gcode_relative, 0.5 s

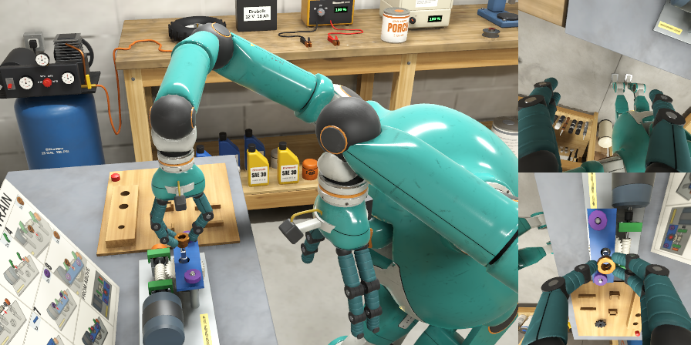R 510 -57 130, 0 0 -100, 98 -20 0, 19, tips 0 -18 146, 12 18 146, -12 18 147. L 394 266 228, 0 0 -100, 0 -100 0, 126, tips 0 75 145, 12 -74 147, -12 -74 147. Base. Camera 716 741 742, -35 -79 -51, -91 41 -1

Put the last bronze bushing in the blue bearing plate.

T1 G91 G1 X0.2 Y0.2 Z-12.7 A0.0 B0.0 C0.0 S3.6
